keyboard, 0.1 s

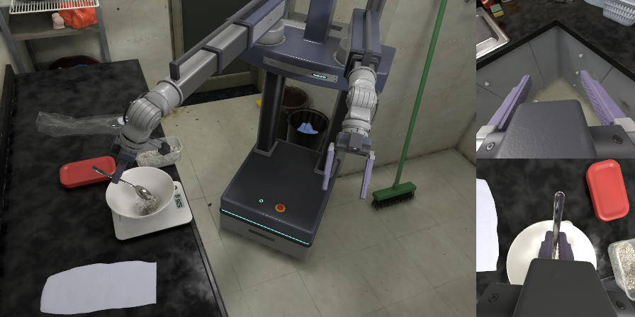R -290 744 684, -43 91 0, -1 -1 100, 8. L 294 665 595, -21 57 -79, -97 0 25, 80. Camera 901, 4 69 72, 100 -5 0

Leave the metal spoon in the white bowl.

R> a2 f2 l2 x8
